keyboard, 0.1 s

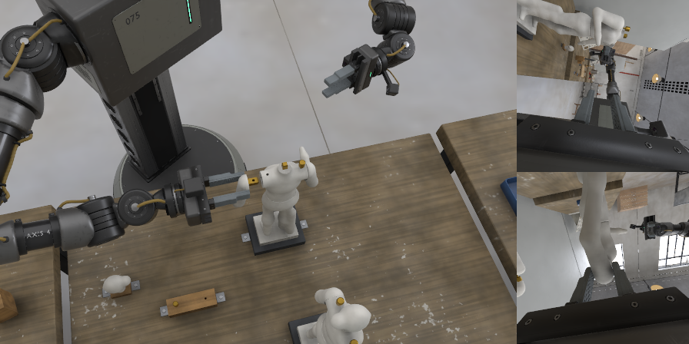R -17 817 394, 97 1 24, -24 6 97, 33. L 184 829 660, -83 -1 -56, -2 -100 5, 30. Base. Camera 1149, 2 89 46, 100 -2 0

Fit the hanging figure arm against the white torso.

R> d1 x10
